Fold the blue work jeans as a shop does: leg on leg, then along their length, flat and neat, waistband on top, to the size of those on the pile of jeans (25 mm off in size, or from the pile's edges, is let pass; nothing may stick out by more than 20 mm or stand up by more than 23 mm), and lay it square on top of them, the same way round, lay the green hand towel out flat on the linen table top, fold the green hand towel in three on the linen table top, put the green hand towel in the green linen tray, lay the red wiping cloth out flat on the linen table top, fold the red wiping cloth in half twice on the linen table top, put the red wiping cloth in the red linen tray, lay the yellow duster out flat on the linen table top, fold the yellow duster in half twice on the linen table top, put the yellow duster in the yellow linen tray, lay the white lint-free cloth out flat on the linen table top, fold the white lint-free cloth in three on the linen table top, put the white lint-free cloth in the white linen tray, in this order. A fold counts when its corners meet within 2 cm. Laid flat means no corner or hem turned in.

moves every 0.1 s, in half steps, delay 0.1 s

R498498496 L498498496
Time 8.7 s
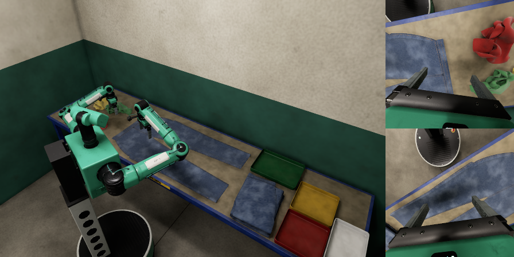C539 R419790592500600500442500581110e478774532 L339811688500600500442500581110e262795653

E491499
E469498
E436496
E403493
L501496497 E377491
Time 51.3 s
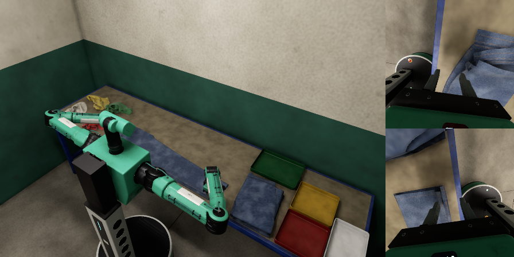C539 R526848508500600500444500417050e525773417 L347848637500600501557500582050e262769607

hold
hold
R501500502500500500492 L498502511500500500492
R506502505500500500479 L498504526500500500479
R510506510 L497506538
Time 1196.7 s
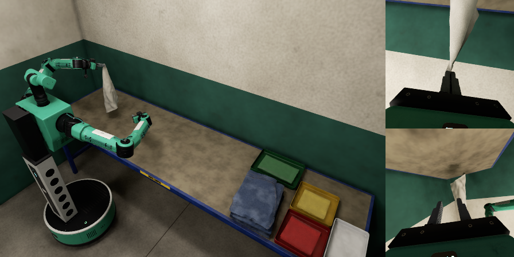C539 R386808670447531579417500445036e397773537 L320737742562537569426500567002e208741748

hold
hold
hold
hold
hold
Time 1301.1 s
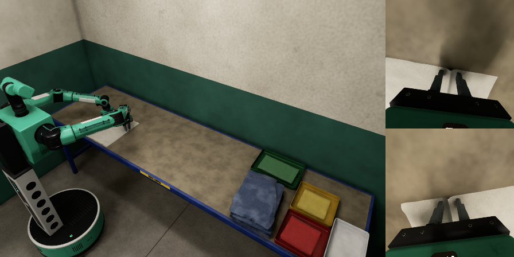C539 R357867696500600500444500417031e366773612 L309867729500600500557500582032e220791713

R499504496500500500495 L499506498500500500495
hold
R499506498
hold
L496504498
hold
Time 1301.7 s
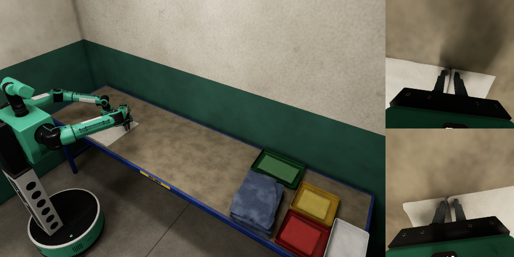C539 R357867696500600500443500418022e366773612 L310867729500600500557500582021e220791713

L499506498
R499504498
hold
hold
R499506498
hold
hold
hold
R499504498
hold
R499506498
L497504499
hold
R499504498 L497506499
hold
hold
R499506498
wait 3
R499504498
hold
R499506498
hold
hold
R499504498
hold
R499506498
hold
hold
R499504498
hold
R499506498
hold
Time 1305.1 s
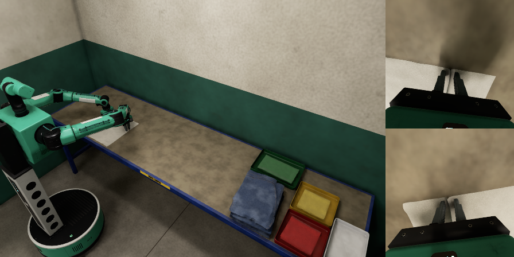C539 R357867696500600500443500418022e366773612 L309867729500600500557500582021e220791713

hold
R499504498
hold
R499506498
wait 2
R499504498
hold
R499506498
hold
R499504498500500500494 L497504499500500500494
hold
R499506498 L497506499
hold
R499504498500500500495 L499506498500498500495
hold
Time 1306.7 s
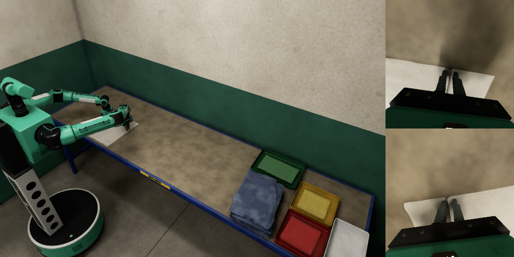C539 R357867696500600500443500418016e366774612 L309867729500600500557500582015e220791713

R499506498500500500497 L496506498500500500497
hold
R499506498500500500497 L497506499500500500497
hold
R499504496
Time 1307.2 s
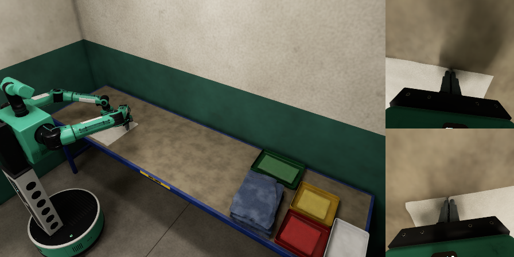C539 R357867696500600500443500418002e366774612 L309867729500600500557500582002e220791713

hold
R499506498
hold
L497504499
hold
L499506498
R499504498
hold
hold
R499506498
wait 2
R499504498
hold
R499506498
L497504499
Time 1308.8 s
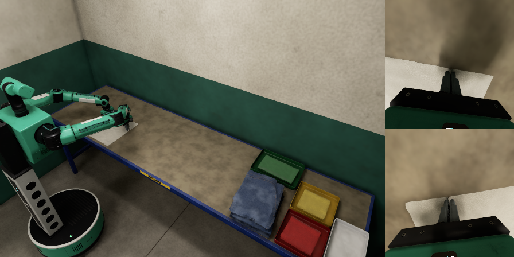C539 R357867696500600500443500418002e366774612 L309867729500600500557500582002e220791713

hold
R499504498 L497506499
hold
hold
R499506498
hold
hold
hold
R499504498
hold
R499506498
hold
hold
R499504498
hold
R499506498
hold
L497504499
R499504498
L497506499
R499506498
hold
hold
R499504498
hold
R499506498
hold
hold
hold
R499504498
hold
R499506498
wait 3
R499504498
hold
R499506498
hold
hold
R497498495 L495498496
R494490492 L493492493
R492482488 L490482490
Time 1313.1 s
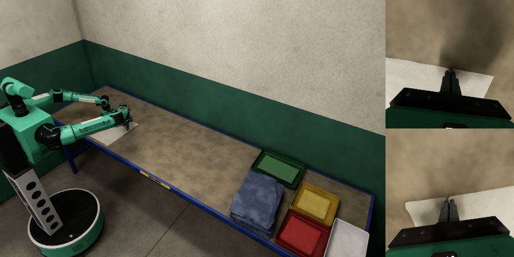C539 R357867696500600500443500418002e367774611 L309867729500600500557500582002e220791713

R490474485 L490474485
R487472482 L489474484
R489474481 L486476483
R487478482 L486478483
R487478482 L487478482
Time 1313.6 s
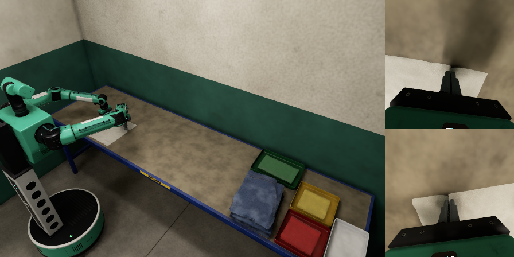C539 R354861692500600500443500418002e370770607 L306862725500600500557500582002e215788715

R487476482 L487478482
R485476481 L486476480
R485476481 L486476480
R486478480e502480496 L485478481
R487478482e502480496 L486476483
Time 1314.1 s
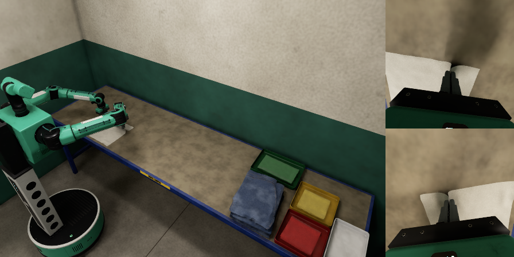C539 R351855687500600500443500418002e372765603 L303856720500600500557500582002e211786717

R487476482 L487476482
R486478480501500497500 L487476482
R486478480 L486480480503500501500
R487476482502500499500 L486478480
R487476482 L486478480502500499500
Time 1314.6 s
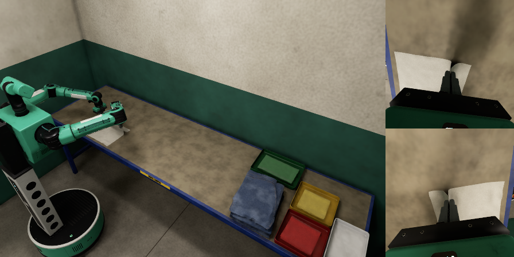C539 R348849683501600501443501418002e374760600 L300850716500600501557499582002e207783718

R486478480502500499500 L487476482502500499500
R487478482503500498500 L487476482502500499500
R487478482 L487478482502500499500
R485478481502500499500 L487478482502500499500
R486476480 L487476482502500499500e491486504
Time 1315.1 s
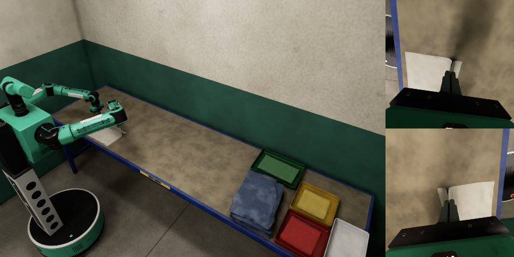C539 R345844678502600503443504418002e376756596 L297844711502600503556497582002e204780719

R487476482502500499500 L487476482502500499500e491484504
R490482485 L490482485502500499500
R490488490502500499500 L492488488
R495492496 L495494493
hold
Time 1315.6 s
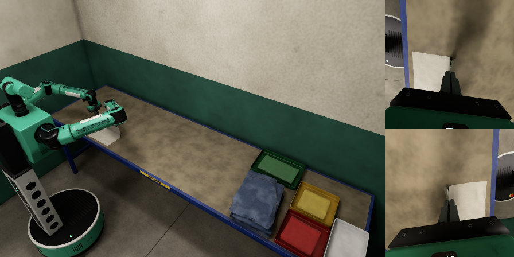C539 R342840674504600504443506418002e377753592 L294840708503600504556495582002e201777720

R499498498
hold
hold
L496498498
hold
R497500495502500499500 L497500495503500498500
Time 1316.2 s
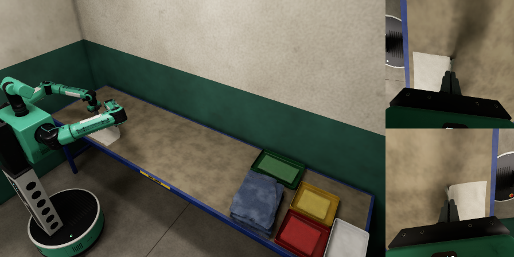C539 R342839674503600504443505418002e377753592 L294840708502600504557495582002e201777720

R494502492503500498500e499494498 L494500492505500497500
R491502487507500495500 L491502487507500495500
R487502482508500494500 L486504483508500494500
R486504480510500493500 L485506481510500493500
R485506481510500493500 L486508480510500493500
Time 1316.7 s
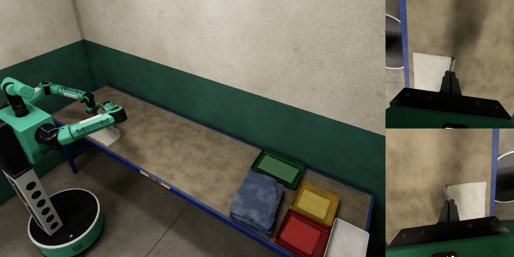C539 R341840672506599508443511418002e378752590 L293840705506599509556489582002e199778721

R487508482510500493500 L486508480510500493500
R487510482508500494500 L487508482508500494500
R487512482508500494500 L487508482508500494500e493500500
R487512482508500494500 L487512482508500494500
R487512482508500494500 L487512482508500494500
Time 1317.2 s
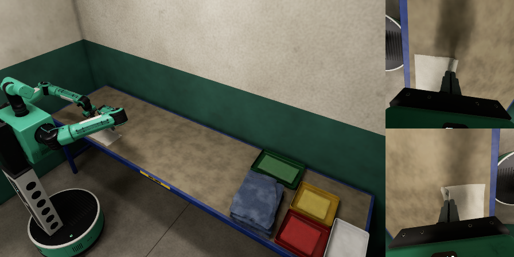C539 R337843667513598518444522420002e379752587 L289843700512598519555478580002e196779721

R487512482507500495500 L487512482507500495500
R487512482507500495500 L487512485507500495500
R487512482508500494500 L487514485508500494500
R487514482508500494500 L487514482508500494500
R489514484507500495500 L489514484507500495500
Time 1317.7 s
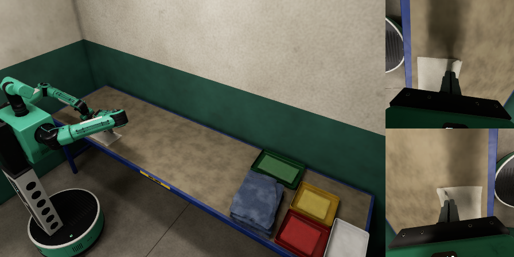C539 R334847663517596524446529421002e380754586 L286847696516596525554471579002e194781721

R489516484507500495500 L490514485507500495500
R488516486507500495500 L489516484507500495500
R487516485507500495500e497510507 L489516484505500497500
R489516484507500495500 L489516484505500497500e499510498
R490516485507500495500 L488516486507500495500e499508498
